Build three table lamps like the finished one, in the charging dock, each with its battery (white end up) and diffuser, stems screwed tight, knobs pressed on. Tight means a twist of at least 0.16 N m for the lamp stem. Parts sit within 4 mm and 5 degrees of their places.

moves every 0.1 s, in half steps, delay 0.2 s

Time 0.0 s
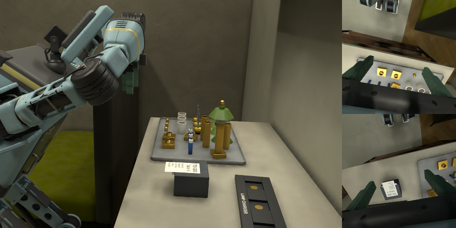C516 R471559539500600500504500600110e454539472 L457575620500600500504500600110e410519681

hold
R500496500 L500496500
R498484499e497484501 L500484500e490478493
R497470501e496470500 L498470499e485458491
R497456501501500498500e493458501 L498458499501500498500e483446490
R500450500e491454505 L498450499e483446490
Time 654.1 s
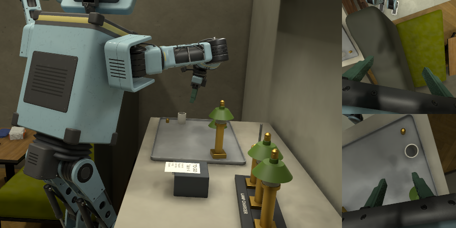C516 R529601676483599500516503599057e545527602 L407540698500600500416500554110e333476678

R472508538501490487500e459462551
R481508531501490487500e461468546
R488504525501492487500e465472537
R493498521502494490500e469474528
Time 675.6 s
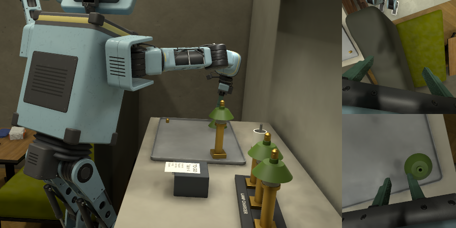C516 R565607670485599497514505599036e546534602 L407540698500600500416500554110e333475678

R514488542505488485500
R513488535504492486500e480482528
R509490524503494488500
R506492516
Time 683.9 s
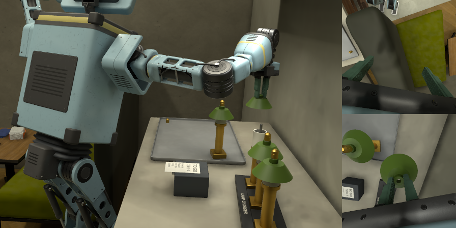C516 R589567565500600501594500533021e537544514 L407540698500600500416500554110e333475678

R481488399498524499500e448490445
R477492397500524500500e444490445
R476494400500522500500e440480448
R477496401499522502500e437466451
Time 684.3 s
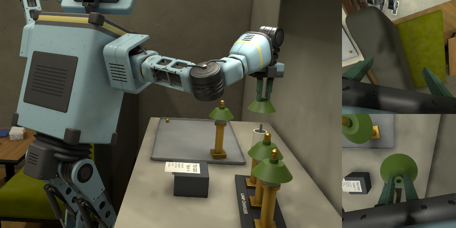C516 R585565544500600500599500516021e526542502 L407540698500600500416500554110e333475678

R480498409499522502500e440460459
R482494419500520500500e444458465
R485500433498516499500e452462475
R486500445500512500500e460466481
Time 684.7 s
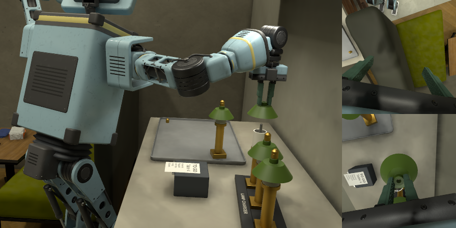C516 R581564523499600500600501499021e513534493 L407540698500600500416500554110e333476678

R489500457500510500500e468474487
R491500467500508500500
R496502480e486488496
hold
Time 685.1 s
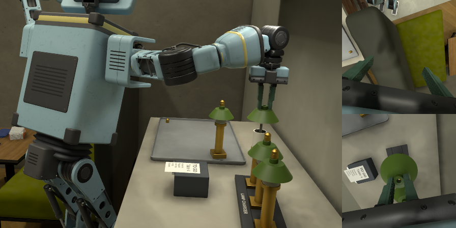C516 R578564512500600500600500490021e506529490 L407540698500600500416500554110e333476678

hold
hold
R499506502
R497514501e492490498
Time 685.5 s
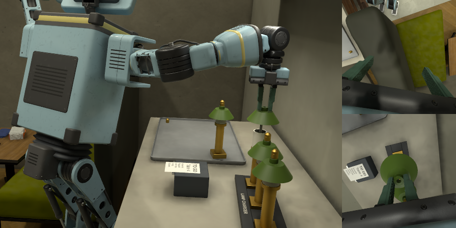C516 R578564511500600500599500490021e506527490 L407540698500600500416500554110e333476678

R498522499e488482497
R498526499501502498500
R498528499
R497526501
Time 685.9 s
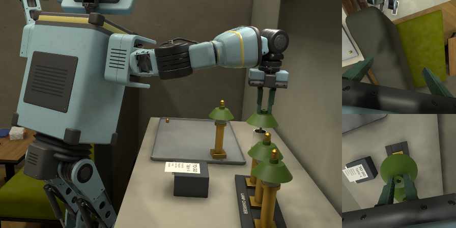C516 R577568511500600500599500489021e504526489 L407540698500600500416500554110e333475678

R497518501
R497512501
R498506499
hold
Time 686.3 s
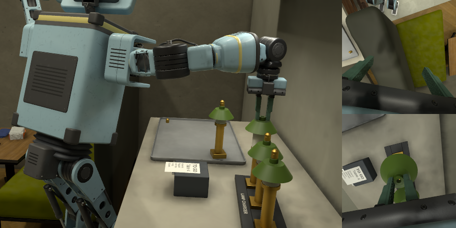C516 R577573511500600500599500489021e503527488 L407540698500600500416500554110e333476678

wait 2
R500500500
R500502500
R499504502
R499504502
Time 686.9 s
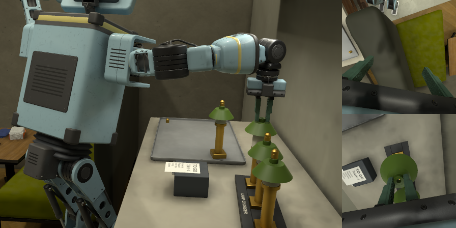C516 R577574511500600500599500489021e503527488 L407540698500600500416500554110e333476678

R500504500
R500506500
R500506500
R500506500
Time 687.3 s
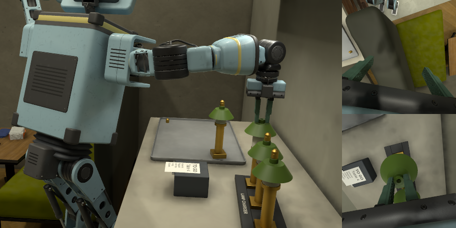C516 R577575511500600500599500489021e503527488 L407540698500600500416500554110e333476678

R500506500
R500506500
R500506500
R500506500
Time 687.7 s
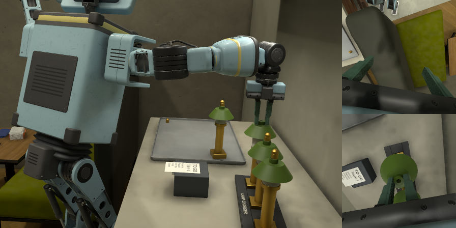C516 R577576511500600500599500489021e503527488 L407540698500600500416500554110e333476678

R500506500
R500506500
R500506500
R500504500
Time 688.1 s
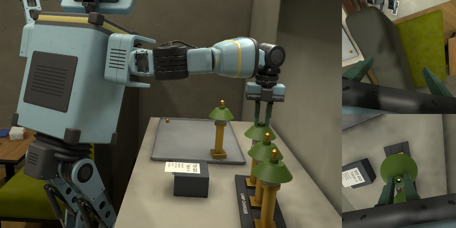C516 R577578511500600500599500489021e503527488 L407540698500600500416500554110e333476678

R500504500
R500506500
R500506500
R501506498
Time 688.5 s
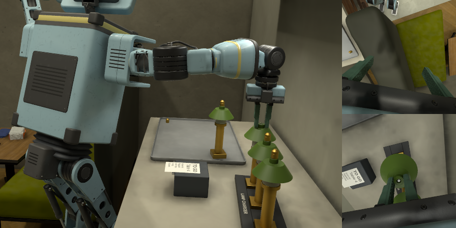C516 R577579511500600500599500489021e503528488 L407540698500600500416500554110e333476678

R500504500
R500504500
R500506500
R500506500
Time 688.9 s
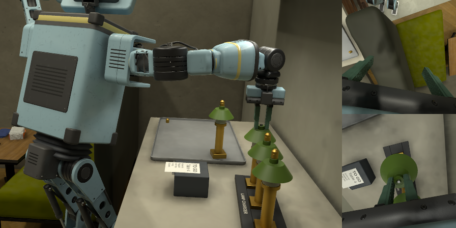C516 R577580511500600500599500489021e503528488 L407540698500600500416500554110e333476678

R500506500
R500506500
R500506500
R500500500
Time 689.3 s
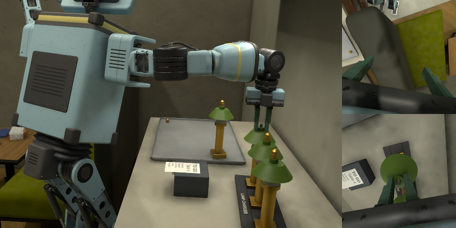C516 R577581511500600500599500489021e503528488 L407540698500600500416500554110e333475678

hold
hold
hold
hold
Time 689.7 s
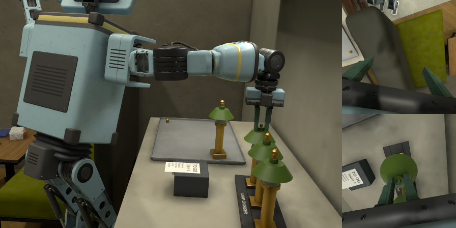C516 R577581511500600500599500489021e503528488 L407540698500600500416500554110e333476678

hold
R500500500500500500514
R500500500500500500512
hold
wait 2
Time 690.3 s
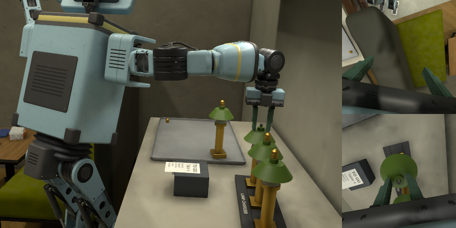C516 R577581511500600500599500489033e503528488 L407540698500600500416500554110e333476678

hold
R500494500
R500488500
R499480502
R499476502
R499474502
R501478503
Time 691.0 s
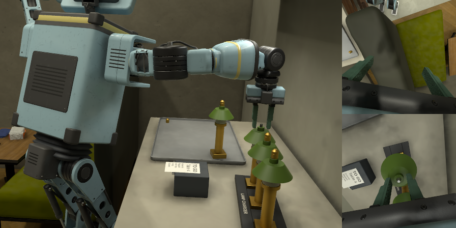C516 R577578511500600500599500489033e503527488 L407540698500600500416500554110e333476678

R501484503497498501500
R500488500
R500494500500500500500
hold
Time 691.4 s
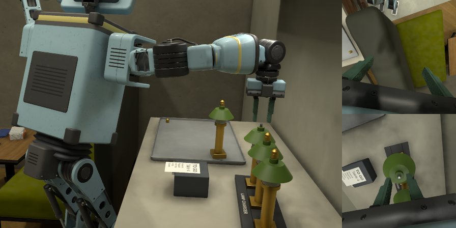C516 R577574512500600499599500490033e503525489 L407540698500600500416500554110e333476678

R500500500
hold
R501500503
R501500512500496500500
R503500526500492500500
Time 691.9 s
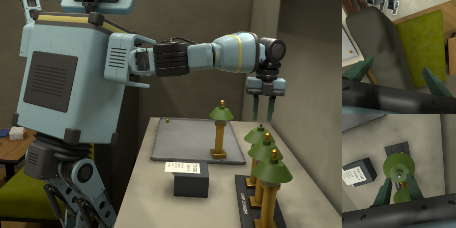C516 R577573512500600500599500489033e503525489 L407540698500600500416500554110e333476678

R505500542500488500500e519506507
R506498558500484500500
R507498571500480500500
R506498582500478500500
